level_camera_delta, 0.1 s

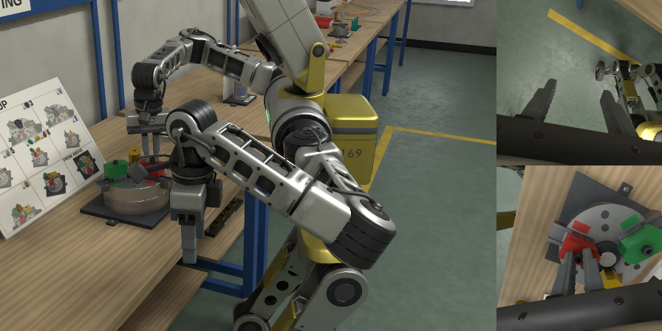R -230 581 1274, 0 100 0, -96 0 -27, 12. L -77 504 767, 0 100 0, 10 0 100, 62. Base. Camera 725, 1 43 90, 100 -2 0

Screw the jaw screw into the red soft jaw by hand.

R499500502500502501488 L500500500 B500500500
